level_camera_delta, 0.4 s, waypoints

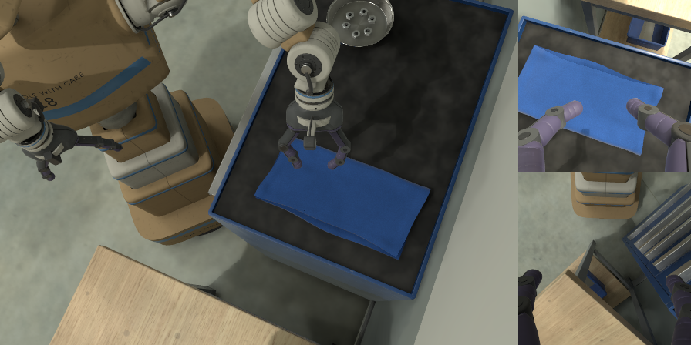R -481 827 273, 0 100 0, 93 0 37, 126, tips 0 -74 146, 0 74 147. L -21 818 247, -4 90 -44, -100 -1 7, 45, tips 0 31 146, 0 -31 146. Camera 1947, -14 95 27, 99 15 0

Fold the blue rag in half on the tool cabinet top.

R500500500500500500500 L524478504496500499501t500500500i500500500
